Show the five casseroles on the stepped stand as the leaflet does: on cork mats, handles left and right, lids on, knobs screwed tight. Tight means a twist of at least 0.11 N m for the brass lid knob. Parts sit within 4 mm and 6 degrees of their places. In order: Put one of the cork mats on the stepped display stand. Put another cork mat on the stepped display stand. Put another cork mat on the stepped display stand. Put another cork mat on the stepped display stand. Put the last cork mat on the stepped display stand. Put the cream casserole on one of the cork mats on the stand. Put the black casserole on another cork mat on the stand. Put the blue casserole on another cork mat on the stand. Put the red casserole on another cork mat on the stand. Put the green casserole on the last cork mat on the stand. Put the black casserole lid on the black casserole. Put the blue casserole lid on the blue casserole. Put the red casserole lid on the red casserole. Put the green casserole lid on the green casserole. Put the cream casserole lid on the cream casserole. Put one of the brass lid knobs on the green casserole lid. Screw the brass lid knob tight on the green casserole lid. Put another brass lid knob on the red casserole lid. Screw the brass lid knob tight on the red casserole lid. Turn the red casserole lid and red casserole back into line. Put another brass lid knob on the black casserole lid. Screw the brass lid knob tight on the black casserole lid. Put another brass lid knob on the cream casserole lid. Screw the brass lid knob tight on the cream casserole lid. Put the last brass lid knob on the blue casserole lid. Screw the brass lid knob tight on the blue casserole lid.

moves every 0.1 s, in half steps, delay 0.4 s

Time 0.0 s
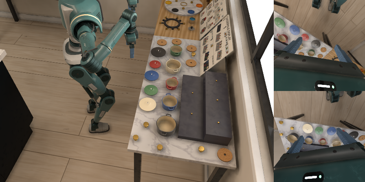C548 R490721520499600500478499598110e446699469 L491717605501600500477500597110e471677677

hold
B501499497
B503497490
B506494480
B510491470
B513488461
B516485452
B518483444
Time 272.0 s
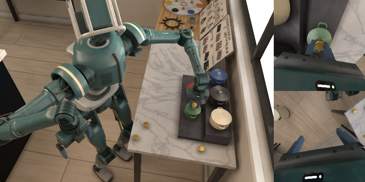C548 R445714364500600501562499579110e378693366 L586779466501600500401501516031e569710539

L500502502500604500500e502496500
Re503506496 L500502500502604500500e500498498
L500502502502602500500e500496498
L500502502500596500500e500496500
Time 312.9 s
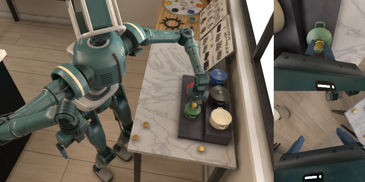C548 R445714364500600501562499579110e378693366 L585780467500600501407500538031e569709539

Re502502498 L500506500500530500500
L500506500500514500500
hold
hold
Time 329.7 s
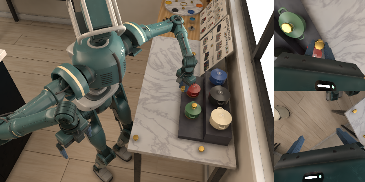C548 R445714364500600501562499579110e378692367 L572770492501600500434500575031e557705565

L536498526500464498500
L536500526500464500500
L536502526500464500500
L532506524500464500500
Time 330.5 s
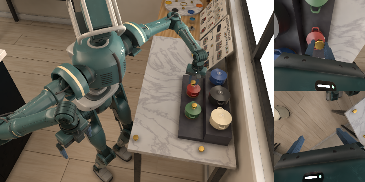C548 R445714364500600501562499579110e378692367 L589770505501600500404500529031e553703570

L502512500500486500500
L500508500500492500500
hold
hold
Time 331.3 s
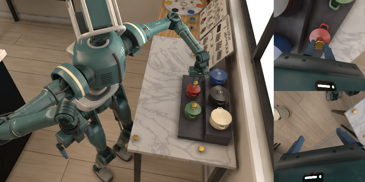C548 R445714364500600501562499579110e378692367 L593775508501600501400501499031e553704570

L498504502
L498502500
L500502500
hold
hold
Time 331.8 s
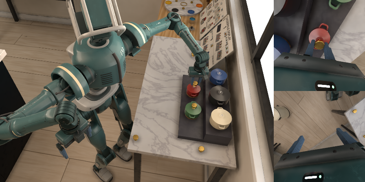C548 R445714364500600501562499579110e378692367 L592776508501600501400501499031e553704570

L498500500
hold
hold
hold
L500502500
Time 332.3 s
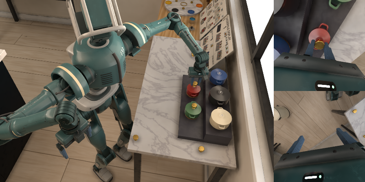C548 R445714364500600501562499579110e378692367 L592777508501600501400501499031e553704570

L500504500
L500506500
L500506500
L500508500
L500508500
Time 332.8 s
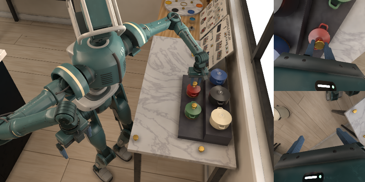C548 R445714364500600501562499579110e378692367 L592777508501600501400501499031e553704570

L500506500500500502500
L500504500
hold
L498504500
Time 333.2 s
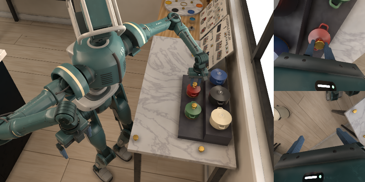C548 R445714364500600501562499579110e378692367 L592779509501600501400501499031e553704570

hold
hold
hold
L500504498500510500500
L498504498500528500500
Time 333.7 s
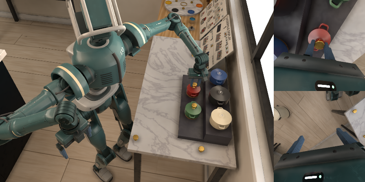C548 R445714364500600501562499579110e378692367 L592780509500600501400500499031e553705570

L498504498500562500500e502494498
Re500500500 L498504500498592500500
L498504500498606500500
L496504499500610500500
L496504499500610500500
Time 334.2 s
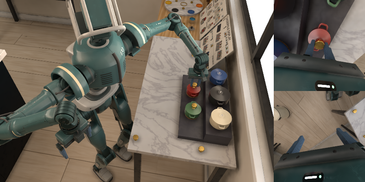C548 R445714364500600501562499579110e378692367 L592780508500600501400500508031e553705569

L496504501500610502500
L498504502500608502500
L499506504500608500500
L497506504500610500500
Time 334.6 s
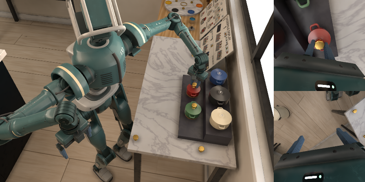C548 R445714364500600501562499579110e378692367 L592780508501600500432501574031e553704570

L497504504500610500500e500494500
Re500500500 L497506504502610500500e502494498
L499506504502610500500
L499506504502608500500
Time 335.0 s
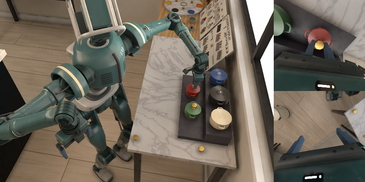C548 R445714364500600501562499579110e378692367 L592780507501600499507501600031e553704570

L501506504502610500500
L501504504500608500500
L501504504502608500500
L501504504502610500500
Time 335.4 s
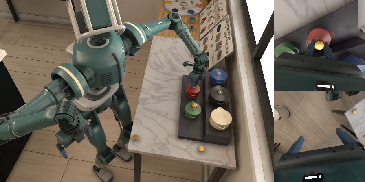C548 R445714364500600501562499579110e378692367 L591780507501600499578500563031e553703570

L504504503500608500500
L504504503500608500500
L502504502500608500500
L502504502500610498500
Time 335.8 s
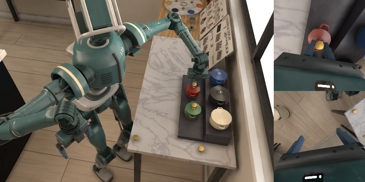C548 R445714364500600501562499579110e378692367 L590780508500600499599500486031e553704570

L502506502500610498500
L504506501500608500500e505496497
L504504501502610500500
L502504498500608498500
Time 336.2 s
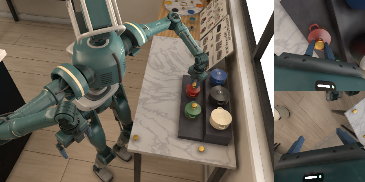C548 R445714364500600501562499579110e378692367 L590780509499600500558500418031e553704570

L502504498500602498500
L500504498500570500500
L500504500500534500500
L500504500500514500500
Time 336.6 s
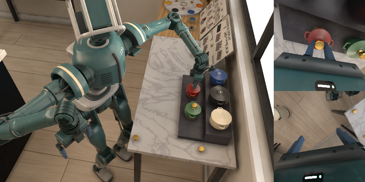C548 R445714364500600501562499579110e378692367 L591780509499600501479500402031e554703569

L500504500500506500500
hold
hold
L500502500500500500515
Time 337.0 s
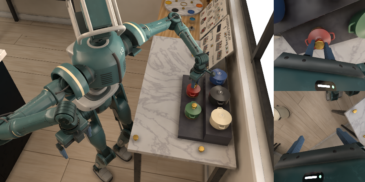C548 R445714364500600501562499579110e378692367 L592780509500600501432500426031e554704569

L498500500
L498500500500496500500
L500498500500484498500
L502498500500452498500
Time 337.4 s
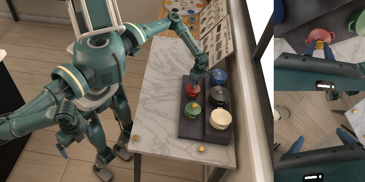C548 R445714364500600501562499579110e378692367 L592780509500600501430500428031e554704569

L500500500500418500500
L500500500500402500500
L500500500500398500500
L500500500500398500500
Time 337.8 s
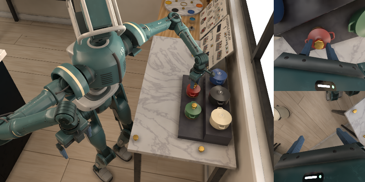C548 R445714364500600501562499579110e378692367 L591780509500600501434501425046e553703570

L500500500500398500500
L500500500500398500500
L500500500500398500500e502494500
L498500500500398500500
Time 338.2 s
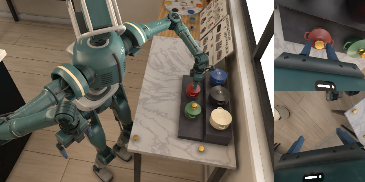C548 R445714364500600501562499579110e378692367 L591780509500600501496501400046e553704570

L500500500500400500500
L500502502500398500500
L500500500500398500500
L500498500500398500500
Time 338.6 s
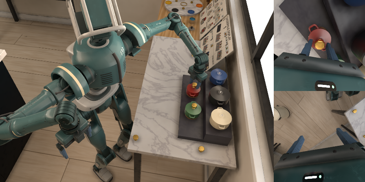C548 R445714364500600501562499579110e378692367 L590780508499600500567501426046e553704570

L500500500500400500500
L500500502500398500500
L500500500500398500500
L500500500500398500500
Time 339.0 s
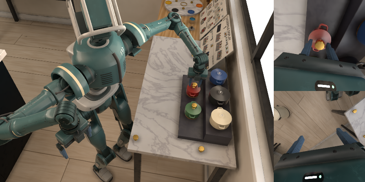C548 R445714364500600501562499579110e378692367 L590780508500600500600500494046e553704570

L500502500500400500500
L500500500500398500500
L500500500500400500500
L498500500500398500500e502494500
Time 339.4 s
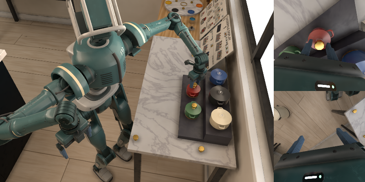C548 R445714364500600501562499579110e378692367 L591780507500600499576500565046e553704570

L498500500498398500500
L500500498498398500500
L500500500500398500500
L500500500500398500500
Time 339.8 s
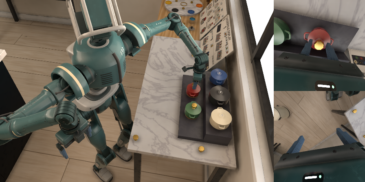C548 R445714364500600501562499579110e378692367 L591780508500600500510500600046e553704570

L500500500500398500500
L500500500500398500500
L500500500500404500500
L502500500500434500500
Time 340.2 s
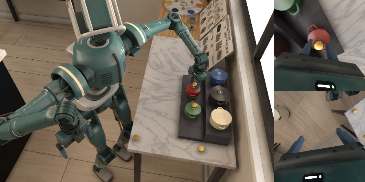C548 R445714364500600501562499579110e378693367 L592780508501600500437501578046e553704570

L502500498500468500500
L500500500500486500500
L500500500
hold
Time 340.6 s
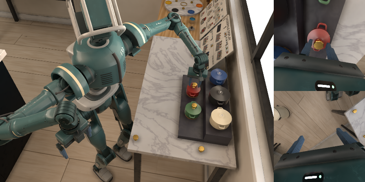C548 R445714364500600501562499579110e378693367 L592780509501600500401501514046e553704570

hold
hold
L500500502500500500460
L500500502500500500460
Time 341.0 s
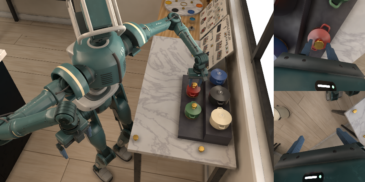C548 R445714364500600501562499579110e378693367 L592780509501600500400501498046e553704570

L500500502500500500460
L500500500500500500466
hold
hold
L498502500500512500500
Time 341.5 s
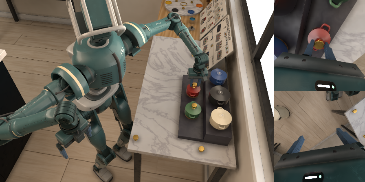C548 R445714364500600501562499579110e378693367 L592780509501600500400501498032e553704570

L498504500500528500500
L498504502500562500500
L500504502500592500500
L498506502502606500500
L498506502502610500500e505496497
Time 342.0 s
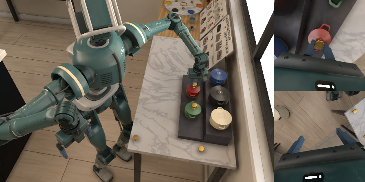C548 R445714364500600501562499579110e378693367 L592780509501600500400501502031e553704570

L498506502500610502500
L500506502500608502500
L500506502502608500500
L499506504502610500500
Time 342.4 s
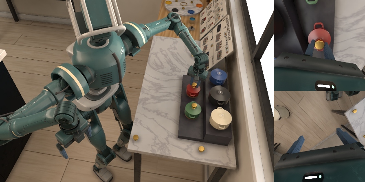C548 R445714364500600501562499579110e378693367 L592780508501600500419501558031e553704570

L499506504500608500500
L499506504500608500500
L499506504502610500500
L499506504502610500500
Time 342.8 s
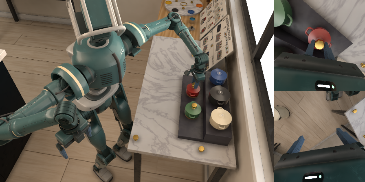C548 R445714364500600501562499579110e378693366 L592780507501600499487501599031e553704570

L499506504502608500500
L499506504500608500500
L499506504500610500500
L500508502502610500500e502494498
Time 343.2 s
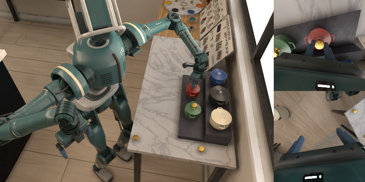C548 R445714364500600501562499579110e378693366 L591780507500600499564501577031e553704570

Re498496502 L502508502502610500500
L501506504500608500500
L501508504500610500500
L500508502500608500500
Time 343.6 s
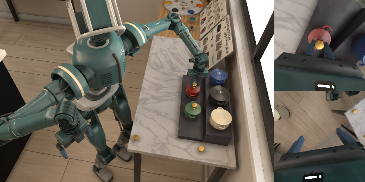C548 R445714364500600501562499579110e378693366 L590780508499600499600501507031e553704570

L502506502500608498500
L502506502500610500500
L502506502500610500500
L502506500500608500500
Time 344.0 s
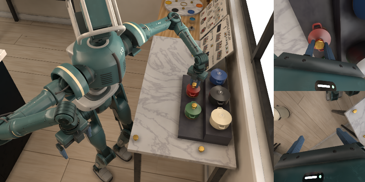C548 R445714364500600501562499579110e378692367 L590780508499600500573501431031e553704570

L502506500500610500500
L502506500500604500500e502494498
Re500500500 L502506500500570500500
L502506498500538500500
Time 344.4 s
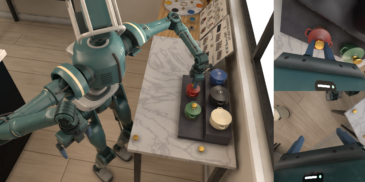C548 R445714364500600501562499579110e378692367 L590780509499600500499500400031e553704570

L502506498
L502506498500504500500
hold
hold
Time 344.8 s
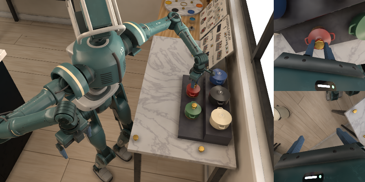C548 R445714364500600501562499579110e378692367 L591780509500600501435500424031e553703570

L502504498500500500515
L502500498
L500500498498496500500
L500498500498486500500
L500500500500452500500
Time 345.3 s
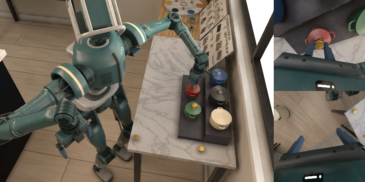C548 R445714364500600501562499579110e378692367 L591780509500600501431501428031e554704570

L500500500500418500500
L500500500500402500500
L500500502500400500500
L500500500500400500500
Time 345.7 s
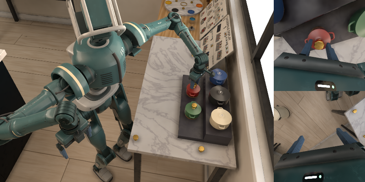C548 R445714364500600501562499579110e378692367 L591780509500600500434500425046e553704570

L500500500502398500500
L500502500502398500500
L500502500500398500500e502494500
L500500500500398500500
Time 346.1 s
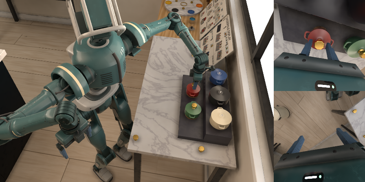C548 R445714364500600501562499579110e378692367 L591780509499600500496500400046e553704570

L502498500500398500500
L500500502500398500500
L500500500500398500500
L500500500500398500500
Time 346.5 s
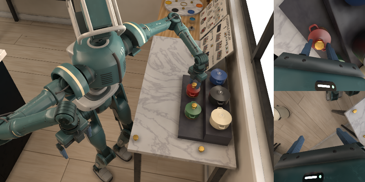C548 R445714364500600501562499579110e378692367 L590780509499600500567501426046e553704570

L498502500500398500500
L498500500500400500500
L500500500500400500500
L500500502500398500500
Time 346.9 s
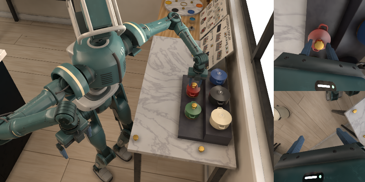C548 R445714364500600501562499579110e378692367 L590780508500600499600500493046e553704570

L500500500500398500500
L500500500500400500500
L500502500500400500500
L502500500500398500500e502494498
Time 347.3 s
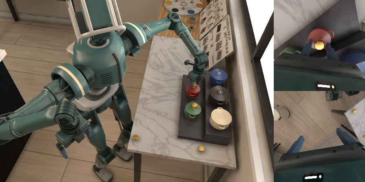C548 R445714364500600501562499579110e378692367 L591780508500600499576500565046e553704570

Re500500500 L502500498500398500500
L500500498500398500500
L500500500500398500500
L500498500500398500500
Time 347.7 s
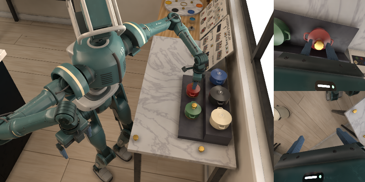C548 R445714364500600501562499579110e378692367 L591780508501600500510500600046e553704570

L500500502500400500500
L500500500500398500500
L500500500500404500500
L500500500500434500500
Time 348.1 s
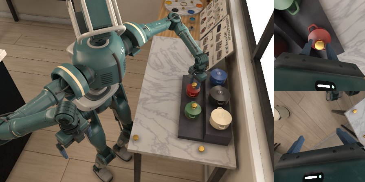C548 R445714364500600501562499579110e378692367 L592780508501600500437500578046e553704570

L500500500500466498500
L500500500500488498500
L498500500500496500500
L500500500
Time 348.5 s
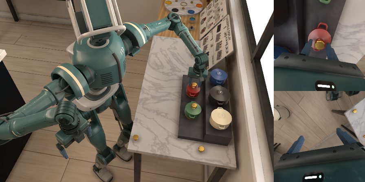C548 R445714364500600501562499579110e378692367 L592780509500600501401500514046e553704570

hold
hold
hold
L500500500500500500460
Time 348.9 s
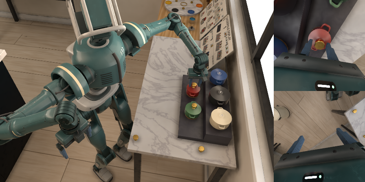C548 R445714364500600501562499579110e378692367 L592780509501600501400501498046e553704570

L500500500500500500460
L500500500500500500460
hold
hold
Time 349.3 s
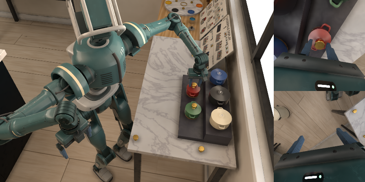C548 R445714364500600501562499579110e378692367 L592780509500600501400500498044e553705570

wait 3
L500502500500512500500
L500504500500530500500
L500506500500562500500e502494498
Re500500500 L500506500500592500500
